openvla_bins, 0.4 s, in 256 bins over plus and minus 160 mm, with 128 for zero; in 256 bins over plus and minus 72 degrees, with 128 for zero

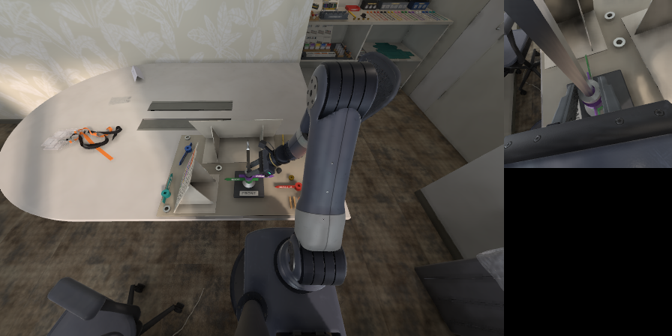R -13 12 755, -77 36 53, 0 -83 56, 32. Base. Head 0 56. Camera 778, 0 -56 -83

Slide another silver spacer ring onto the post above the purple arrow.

128 132 135 128 128 128 1 128 128 128 128 128
